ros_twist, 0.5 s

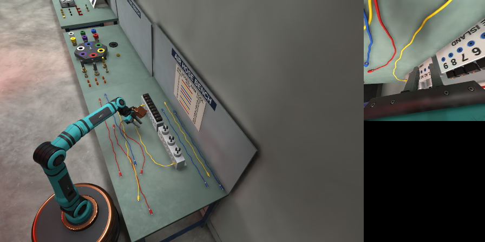R 694 129 112, 40 -53 -75, 81 59 1, 26. Base. Camera 204 -811 1450, 45 45 -77, 78 -62 9

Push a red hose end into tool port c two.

twist: {linear: {x: -0.078, y: -0.127, z: -0.006}, angular: {x: 0.01, y: 0.00, z: -0.70}}
gripper: {position: 0.029}
cmd_vel: {linear: {x: 0.000, y: 0.000}, angular: {z: 0.000}}
